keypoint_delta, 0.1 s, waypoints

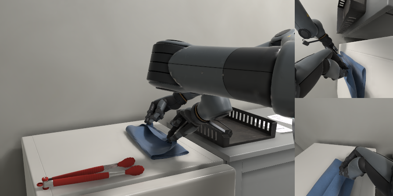R 0 361 1235, -56 65 -51, -56 15 81, 0, tips 16 37 124, 24 49 124, 6 48 125, -14 43 57. L 79 364 1042, -69 71 12, -8 9 -99, 0, tips 15 -40 124, 24 -53 126, 6 -51 125, -14 -42 56. Camera 1257, 0 21 98, 100 2 0

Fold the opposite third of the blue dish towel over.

R509508504500498498500498498t507542476i498478490m500480487r500500500 L509509502499498502500498502t504477491i499515494m500510495r500500500
